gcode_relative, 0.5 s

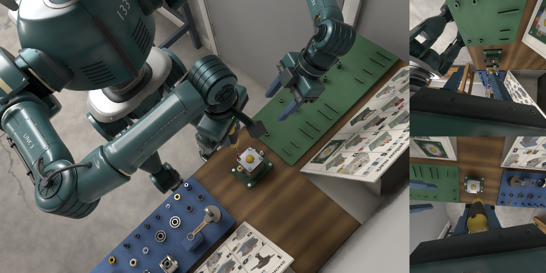R 420 51 238, 0 0 -100, 30 -96 0, 33. L 416 197 160, -22 -54 -81, 93 -38 0, 60. Base. Camera 692 -94 888, -42 14 -89, 66 72 -20

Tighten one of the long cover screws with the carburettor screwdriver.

T1 G91 G1 X0.7 Y1.3 Z-0.6 A-0.2 B-0.1 C-56.0 S0.0
